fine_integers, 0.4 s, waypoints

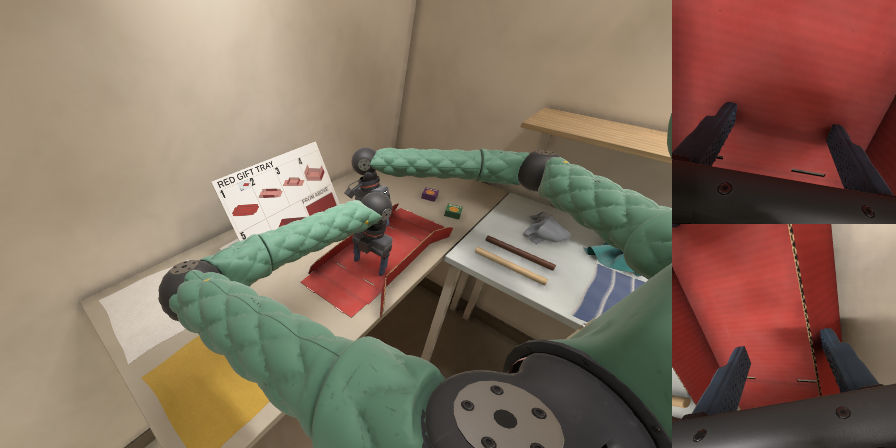R 812 -107 71, -30 -14 -94, 86 40 -33, 67. L 684 -12 15, 0 0 -100, -91 -41 0, 85. Base. Camera 50 419 701, 73 -36 -58, -42 -91 3
81185,-10710,7125,-15780,-24674,4158,6655,68438,-1189,1480,26404,-17005,22,8475,0,0,0

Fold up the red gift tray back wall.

79735,-11403,5912,-15731,-24594,4317,6606,68345,-1118,525,26457,-16881,-47,8491,-13,6,0
